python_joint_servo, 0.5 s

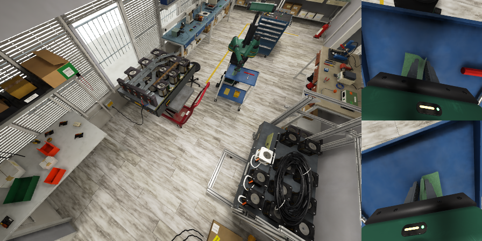R joints -18 82 46 39 -50 72 -134, 575 120 801, 0 -2 -100, 2 -100 2, 21. L joints -6 39 7 119 -10 21 21, 424 116 801, 0 -2 -100, -2 100 -2, 21. Torso joints 619. Base. Camera 2699 310 2426, -39 -28 -88, -55 84 -2
right.servo_j([-0.320, 1.425, 0.801, 0.680, -0.866, 1.261, -2.341])
right.gripper.move(0.021)
left.servo_j([-0.098, 0.687, 0.126, 2.084, -0.166, 0.373, 0.370])
left.gripper.move(0.021)
torso.move(0.619)
base.move(0.000, 0.000, 0.000)

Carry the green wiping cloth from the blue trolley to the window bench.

right.servo_j([-0.290, 1.418, 0.801, 0.710, -0.862, 1.250, -2.350])
right.gripper.move(0.009)
left.servo_j([-0.131, 0.695, 0.121, 2.072, -0.163, 0.380, 0.395])
left.gripper.move(0.008)
